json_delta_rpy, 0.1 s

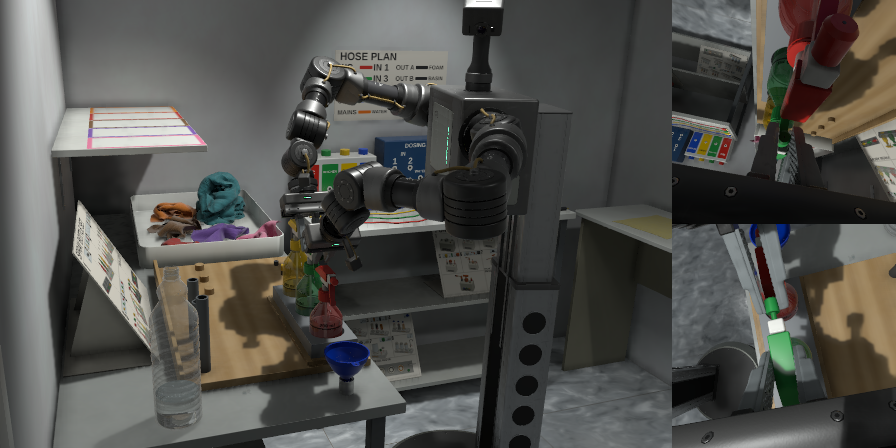R 461 192 218, -13 48 -87, 97 26 0, 21. L 442 259 213, 18 -68 -71, 96 27 0, 13. Base. Camera 511 1618 695, -7 -96 -29, -100 7 2

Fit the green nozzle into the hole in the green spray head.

{"right": {"grip": 0.00}, "left": {"position": {"x": 0.2, "y": -1.5, "z": 0.4}, "grip": 0.00}}
